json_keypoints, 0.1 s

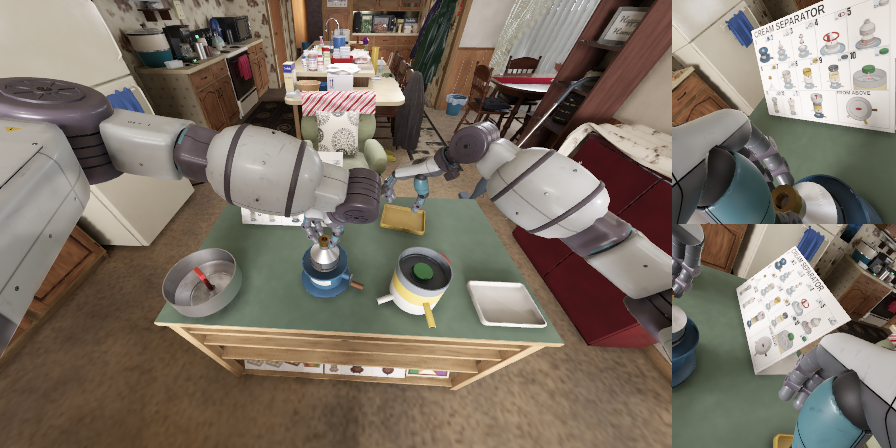R 739 -209 1011, 0 0 -100, 64 77 0, 62, tips 21 17 153, 29 99 154, 6 99 154. L 615 34 978, 0 0 -100, -64 -77 0, 25, tips 22 -33 153, 31 -80 154, 5 -77 155. Base. Head 0 45. Camera 190 1 1461, 71 0 -71, 0 -100 0
{"right": {"points": [739.2, -209.4, 1131.0, 713.1, -240.3, 1010.9, 765.6, -177.6, 1011.2], "thumb": [21.2, 16.9, 153.2], "index": [29.4, 99.2, 154.4], "middle": [5.9, 98.9, 154.2]}, "left": {"points": [615.0, 33.2, 1097.5, 600.3, 16.2, 977.5, 629.3, 50.9, 977.5], "thumb": [22.2, -33.3, 152.7], "index": [30.8, -80.3, 153.9], "middle": [5.0, -77.5, 154.8]}, "base": [0.0, 0.0, 0.000], "head": [0.002, 0.784]}

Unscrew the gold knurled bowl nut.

{"right": {"points": [738.8, -210.3, 1131.6, 712.8, -241.1, 1011.4, 765.3, -178.4, 1011.9], "thumb": [21.4, 17.2, 153.2], "index": [29.4, 99.3, 154.4]}, "left": {"points": [614.0, 32.2, 1099.5, 604.1, 20.7, 979.5, 623.7, 44.1, 979.5], "thumb": [27.1, -67.5, 140.0], "index": [28.9, -58.3, 145.5], "middle": [6.2, -65.2, 149.6]}}
